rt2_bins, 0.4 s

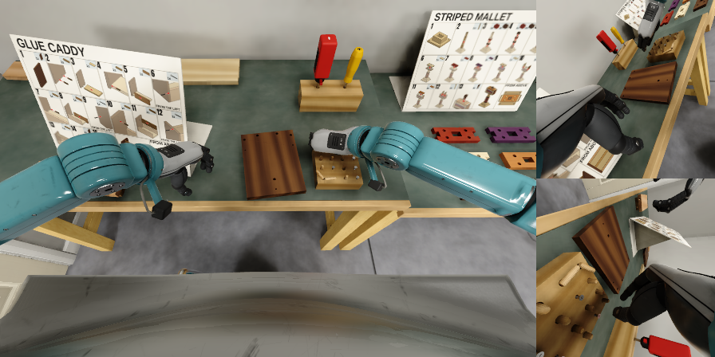R 496 -147 882, 63 -11 -77, 18 98 0, 7, tips 15 31 124, 16 63 125, 7 43 75. L 361 156 929, 1 0 -100, -87 50 -1, 52, tips 15 -14 124, 21 -80 125, 4 -81 125. Base. Head 0 62. Camera 119 0 1384, 47 0 -88, 0 -100 0

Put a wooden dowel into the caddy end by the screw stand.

0 130 129 120 127 127 129 236 128 128 128 128 128 128 128 128 128 128 128 128 128 128 128 116 128 128 128 128 128 128 128 128 128 128 128 128 128 128
